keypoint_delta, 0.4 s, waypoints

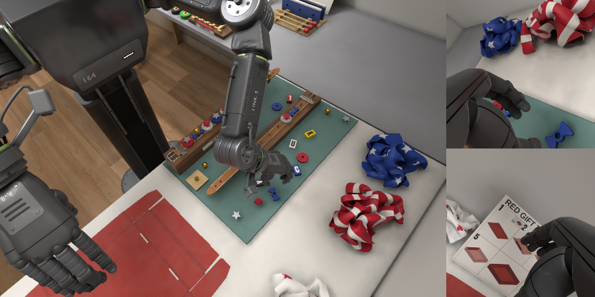R -199 323 91, 0 100 0, 67 0 -74, 81, tips 13 -10 103, 18 89 104, 3 89 105, -11 90 102, -24 88 86. L 79 642 317, 0 100 1, -96 0 -26, 30, tips 12 -18 104, 20 -61 106, 6 -61 106, -8 -34 55, -18 -33 50. Base. Camera 723, -8 83 55, 100 9 0

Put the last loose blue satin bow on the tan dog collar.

R500500500 L496514491498501492503501506t500500500i500500500l500500500 B500500500
